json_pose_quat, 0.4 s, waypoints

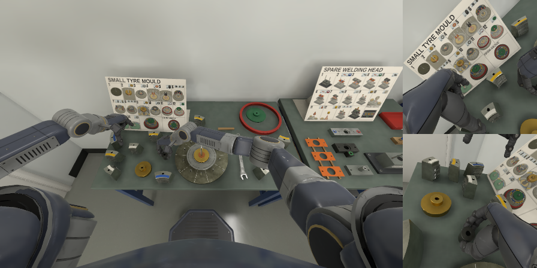R 430 194 33, -27 15 -95, 50 87 -1, 24, tips 15 24 124, 24 62 126, 6 63 125, -10 43 55, -22 42 51. L 472 342 172, 0 0 -100, -99 17 0, 63, tips 15 8 124, 15 -97 126, 6 -43 74, -10 -40 66, -21 -39 59. Base. Head 0 56. Camera 105 3 703, 56 0 -83, 0 -100 0
{"right": {"position": [0.430, 0.194, 0.033], "rotation": [0.151, -0.257, -0.954, -0.037], "gripper": 0.024, "thumb": [0.015, 0.024, 0.124], "index": [0.024, 0.062, 0.126], "middle": [0.006, 0.063, 0.125], "ring": [-0.010, 0.043, 0.055], "little": [-0.022, 0.042, 0.051]}, "left": {"position": [0.472, 0.342, 0.172], "rotation": [0.000, -0.643, 0.766, -0.002], "gripper": 0.063, "thumb": [0.015, 0.008, 0.124], "index": [0.015, -0.097, 0.126], "middle": [0.006, -0.043, 0.074], "ring": [-0.010, -0.040, 0.066], "little": [-0.021, -0.039, 0.059]}, "base": [0.000, 0.000, 0.000], "head": [0.002, 0.972]}

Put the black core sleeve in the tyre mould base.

{"right": {"position": [0.430, 0.184, 0.179], "gripper": 0.010, "thumb": [0.016, 0.040, 0.120], "index": [0.023, 0.053, 0.123], "middle": [0.006, 0.056, 0.122], "ring": [-0.010, 0.044, 0.055]}, "left": {"gripper": 0.064, "thumb": [0.014, 0.008, 0.124], "index": [0.015, -0.101, 0.125], "middle": [0.006, -0.043, 0.073], "little": [-0.021, -0.039, 0.060]}}
